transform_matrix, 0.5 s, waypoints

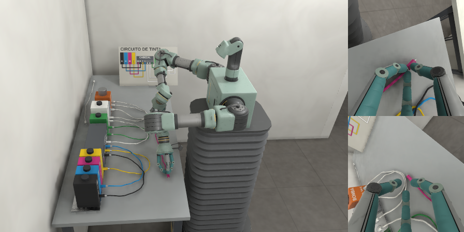R 373 -350 107, 14 -63 -77, -17 75 -64, 23, tips 0 -19 146, 17 10 147, -17 10 146. L 338 142 27, -8 64 -76, -10 76 64, 8, tips 0 20 147, 9 -1 144, -8 -1 144. Base. Camera 470 1318 1181, -11 -82 -56, -99 10 4
right matrix: -0.975 -0.172 0.142 0.373 -0.223 0.747 -0.626 -0.350 0.001 -0.642 -0.767 0.107; gripper: 0.023; thumb: 0.000 -0.019 0.146; index: 0.017 0.010 0.147; middle: -0.017 0.010 0.146
left matrix: -0.991 -0.101 -0.082 0.338 -0.130 0.758 0.640 0.142 -0.002 0.645 -0.764 0.027; gripper: 0.008; thumb: 0.000 0.020 0.147; index: 0.009 -0.001 0.144; middle: -0.008 -0.001 0.144
base: 0.000 0.000 0.000

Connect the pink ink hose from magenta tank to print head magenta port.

right matrix: -0.975 -0.171 0.141 0.374 -0.222 0.747 -0.626 -0.275 0.002 -0.642 -0.767 0.076; gripper: 0.024; thumb: 0.000 -0.020 0.146; index: 0.018 0.010 0.147
left matrix: -0.999 -0.034 -0.027 0.324 -0.043 0.764 0.643 0.220 -0.002 0.644 -0.765 0.025; gripper: 0.005; thumb: 0.000 0.020 0.146; index: -0.005 0.001 0.137; middle: 0.006 0.001 0.137
